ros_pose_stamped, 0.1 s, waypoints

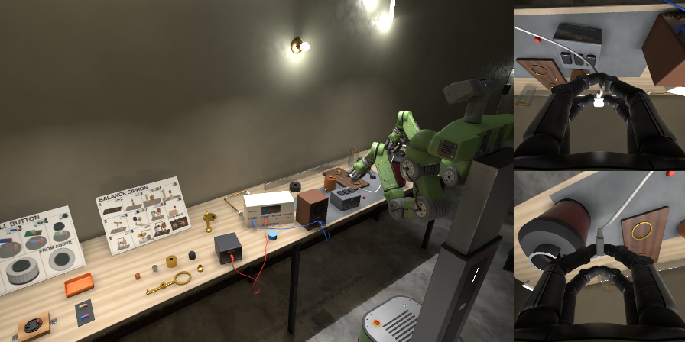R 603 -332 270, 25 -7 -97, 26 97 0, 3, tips 18 -8 146, 18 11 146, -18 5 145, -18 -5 145. L 484 123 253, 53 0 -85, 0 100 0, 0, tips 19 3 147, 18 -5 147, -18 -14 146, -18 13 146. Base. Camera -595 1356 1085, 77 -44 -45, -50 -87 -1
right_pose: {position: {x: 0.6035, y: -0.3323, z: 0.2700}, orientation: {x: 0.131, y: 0.983, z: -0.018, w: 0.129}}
right_gripper: {position: 0.0035}
right_thumb: {thumb_x: 0.0184, thumb_y: -0.0081, thumb_z: 0.1464}
right_index: {index_x: 0.0184, index_y: 0.0114, index_z: 0.1463}
right_middle: {middle_x: -0.0184, middle_y: 0.0049, middle_z: 0.1450}
right_ring: {ring_x: -0.0184, ring_y: -0.0048, ring_z: 0.1450}
left_pose: {position: {x: 0.4844, y: 0.1231, z: 0.2527}, orientation: {x: 0.001, y: 0.961, z: 0.000, w: 0.278}}
left_gripper: {position: 0.0000}
left_thumb: {thumb_x: 0.0191, thumb_y: 0.0032, thumb_z: 0.1470}
left_index: {index_x: 0.0184, index_y: -0.0047, index_z: 0.1466}
left_middle: {middle_x: -0.0184, middle_y: -0.0142, middle_z: 0.1455}
left_ring: {ring_x: -0.0184, ring_y: 0.0133, ring_z: 0.1458}
base: {forward: 0.0000, left: 0.0000, turn_left: 0.000}

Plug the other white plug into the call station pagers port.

right_pose: {position: {x: 0.6054, y: -0.3322, z: 0.2689}, orientation: {x: 0.131, y: 0.983, z: -0.018, w: 0.127}}
right_gripper: {position: 0.0000}
right_thumb: {thumb_x: 0.0184, thumb_y: 0.0150, thumb_z: 0.1336}
right_index: {index_x: 0.0184, index_y: -0.0220, index_z: 0.1265}
right_middle: {middle_x: -0.0184, middle_y: -0.0233, middle_z: 0.1266}
right_ring: {ring_x: -0.0184, ring_y: 0.0234, ring_z: 0.1266}
left_pose: {position: {x: 0.4863, y: 0.1232, z: 0.2519}, orientation: {x: 0.001, y: 0.961, z: 0.000, w: 0.277}}
left_thumb: {thumb_x: 0.0187, thumb_y: -0.0213, thumb_z: 0.1319}
left_index: {index_x: 0.0184, index_y: 0.0287, index_z: 0.1239}
left_middle: {middle_x: -0.0184, middle_y: 0.0176, middle_z: 0.1281}
left_ring: {ring_x: -0.0184, ring_y: -0.0185, ring_z: 0.1282}
base: {forward: -0.0002, left: 0.0000, turn_left: 0.000}
